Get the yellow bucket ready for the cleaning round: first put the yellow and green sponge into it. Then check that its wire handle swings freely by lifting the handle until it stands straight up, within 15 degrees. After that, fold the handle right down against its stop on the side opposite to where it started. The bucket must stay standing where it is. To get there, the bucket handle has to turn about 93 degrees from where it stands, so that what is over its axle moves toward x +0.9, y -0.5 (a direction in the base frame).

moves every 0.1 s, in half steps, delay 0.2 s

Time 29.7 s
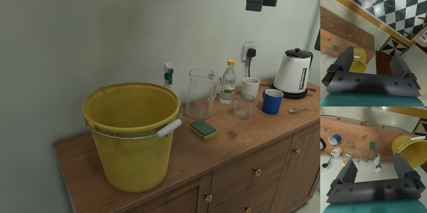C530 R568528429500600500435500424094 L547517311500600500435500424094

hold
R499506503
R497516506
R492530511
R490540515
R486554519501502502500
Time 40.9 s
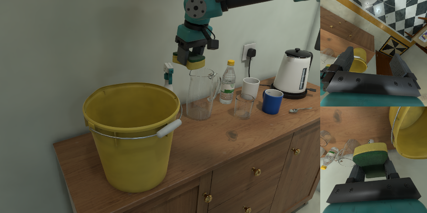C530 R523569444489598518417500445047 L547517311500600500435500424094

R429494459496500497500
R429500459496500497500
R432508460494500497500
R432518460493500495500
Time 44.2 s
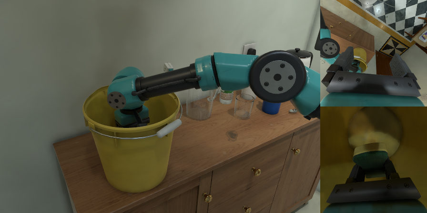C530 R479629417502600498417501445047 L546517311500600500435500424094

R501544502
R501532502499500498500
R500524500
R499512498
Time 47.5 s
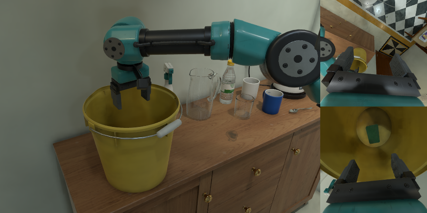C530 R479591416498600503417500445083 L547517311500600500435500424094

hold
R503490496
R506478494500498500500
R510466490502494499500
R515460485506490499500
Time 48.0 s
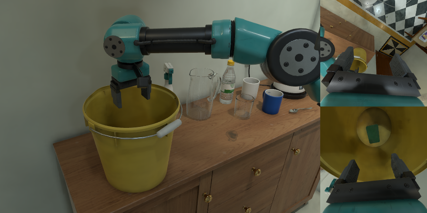C530 R480590416498600503417500445083 L547517311500600500435500424094

R519458480511482499500
R523460480513474499497
R524472477515470498500
R524478477517470497497
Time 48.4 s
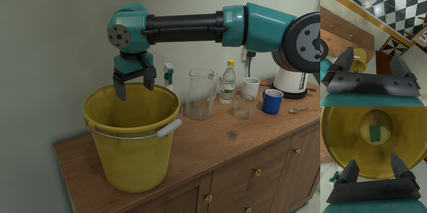C530 R483581412498600508423504436082 L547517311500600500435500424094

R522484478517470497500
R523486480515470498497
R522490478515470498500
R521492479515470498497
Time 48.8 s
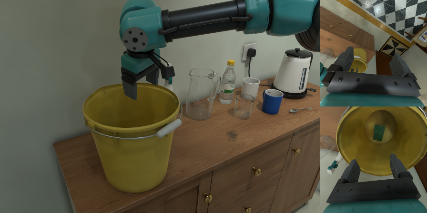C530 R489577408496598520440514422074 L547517311500600500435500424094

R521494479515470498500
R521494479517470497497
R519496480517470497500
R517498481514470497497
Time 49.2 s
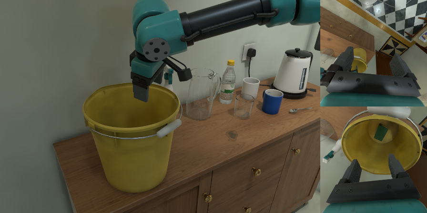C530 R493575403492595530459524412068 L547517311500600500435500424094

R517498481514470497500
R518498483515470498497
R519498485515470498500
R516500484515472498497
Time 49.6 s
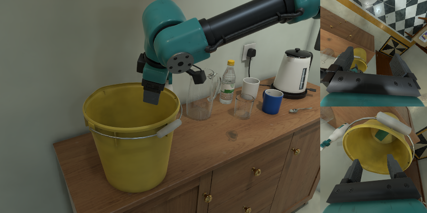C530 R497575399486591539481536409062 L547517311500600500435500424094

R515502482515470498500
R515502485515470498497
R516504484517470497500
R515506485517470497497
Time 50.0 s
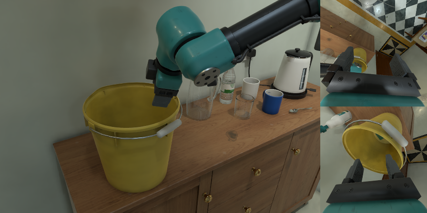C530 R501575396477586545502547412056 L547517311500600500435500424094

R515506485515470498500
R516506484515470498497
R515508482515470498500
R515510485515470498500
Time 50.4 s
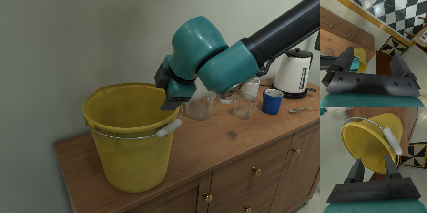C530 R504576392468581549521557421050 L547517311500600500435500424094

R515514485515470498500
R516514484515470498500
R515516482515470498500
R515522485515472498500
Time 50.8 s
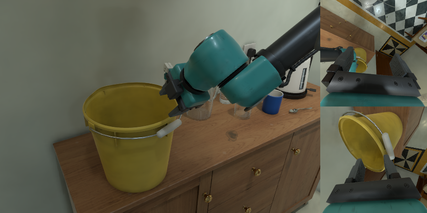C530 R507578389457575550539565435050 L547517311500600500435500424094

R512530489512476498500
R508534493508484498500
R499532498503492501500
R496524505
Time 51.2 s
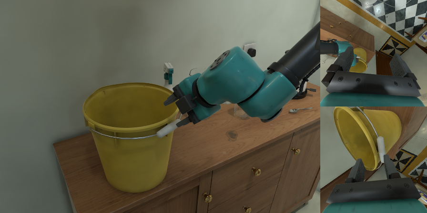C530 R510584386449571549551570451050 L547517311500600500435500424094

R496514505
hold
hold
hold
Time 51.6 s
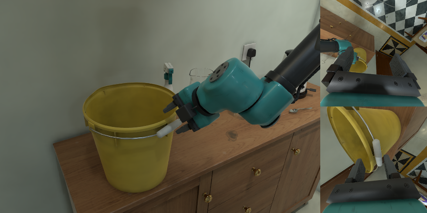C530 R510588386448570548552571452050 L547517311500600500435500424094

R497504502
R492510507
R490516510
R487520514
R485520515
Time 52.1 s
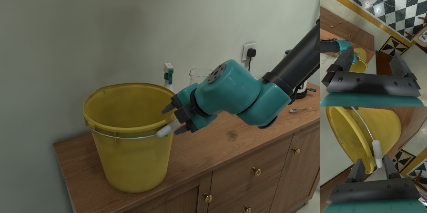C530 R509589387448570548552571452050 L547517311500600500435500424094

R485520515
R488518511
R491514508
hold
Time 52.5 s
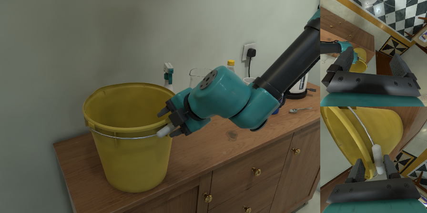C530 R505594390448570548552571452050 L547517311500600500435500424094

hold
hold
R498498501
R498494501
R498490501
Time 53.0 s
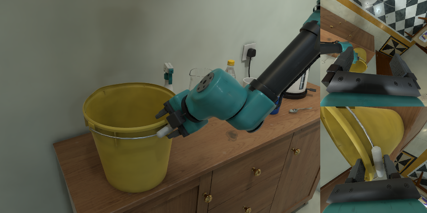C530 R505595391448570548552571452050 L547517311500600500435500424094

R500486500
R500482500
R498480501
R498480501
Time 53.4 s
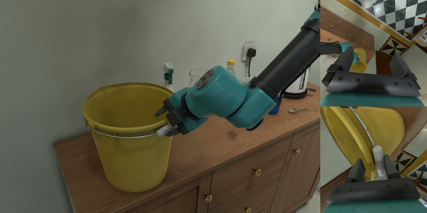C530 R504593391448570548552571452050 L547517311500600500435500424094

R498480501
R497480502
R497480504
R497480504
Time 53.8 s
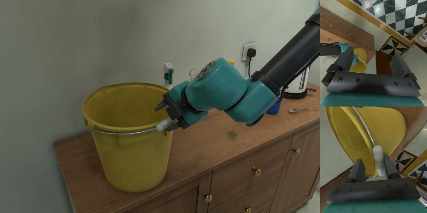C530 R504589391448570548552571452050 L547517311500600500435500424094

R497480502
R494480506
R492480507
R492482507
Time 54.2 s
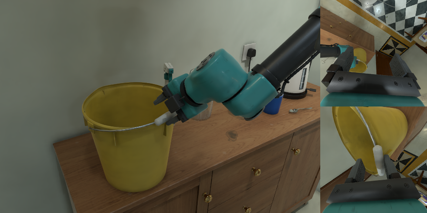C530 R503585392448571548552571452050 L547517311500600500435500424094

R492482507
R493484508
R492486507
R496492505
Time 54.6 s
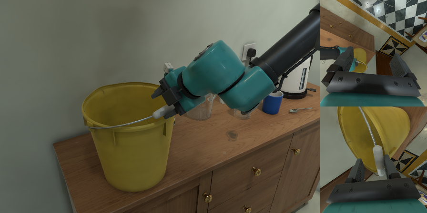C530 R502581393448571548552571452050 L547517311500600500435500424094

hold
hold
R498496501
R495492503
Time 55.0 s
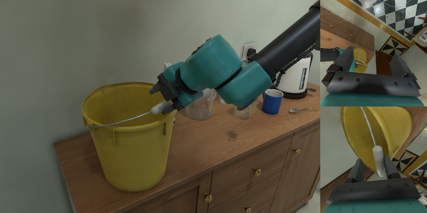C530 R501579394448571548552571452050 L547517311500600500435500424094

R494486506
R492484507502500499497
R491482508
R489482509500500500497
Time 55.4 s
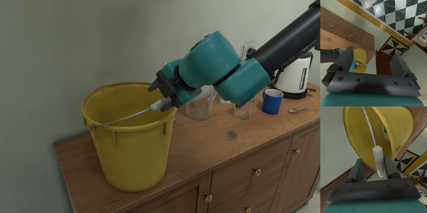C530 R500577395448570548552571452050 L547517311500600500435500424094

R488482511
R488484511500500500497
R486484512
R486486512500500500497
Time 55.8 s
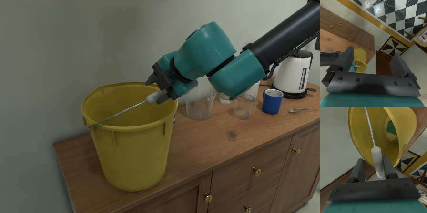C530 R498573397448570548552571452041 L547517311500600500435500424094

R486486512
R485488515500500500497
R484490513
R486490512500500500497
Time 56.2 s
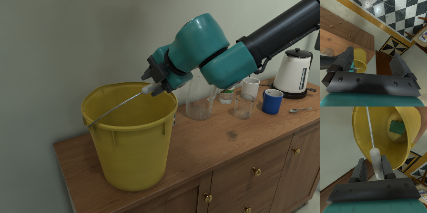C530 R495569400448571548552571452035 L547517311500600500435500424094

R486490512
R488492511500500500497
R491494509
R493494508500500500497
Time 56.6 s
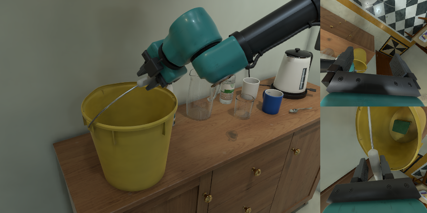C530 R492568402448571548552571452032 L547517311500600500435500424094

hold
R498500501
hold
hold
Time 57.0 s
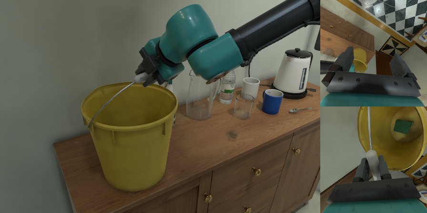C530 R490567404448571548552571452026 L547517311500600500435500424094

R496498505
R491494509499500498500
R488492511496500497500
R486490512495500496500
R484490513494500494500
R481490515494500494500
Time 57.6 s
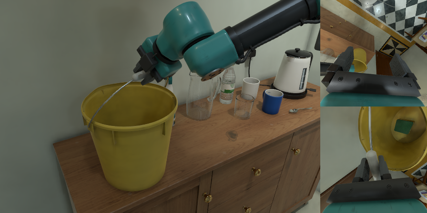C530 R489566405449572547553569451026 L547517311500600500435500424094

R478490519494500494500
R479490521493500492500
R478492519493500492500
R478492519494500494500
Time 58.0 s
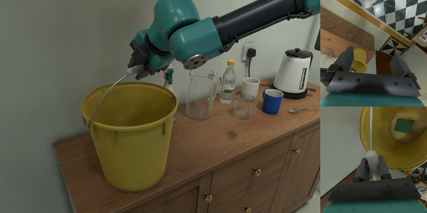C530 R485563409452576544556565448026 L547517311500600500435500424094

R478496519494500494500
R480496518494500494500
R482498517496500493500
R485498515497500495500
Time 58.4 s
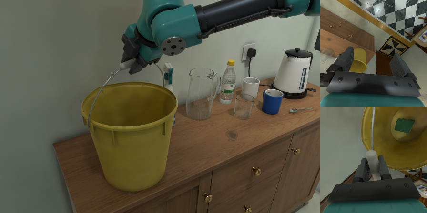C530 R481562412456580540559560446026 L547517311500600500435500424094

R490502510
R492500507499500498500
hold
R498500501
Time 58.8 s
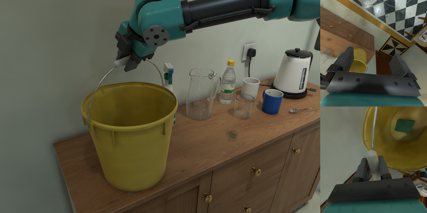C530 R477562416459583538562555444026 L547517311500600500435500424094

hold
R500500500
hold
hold
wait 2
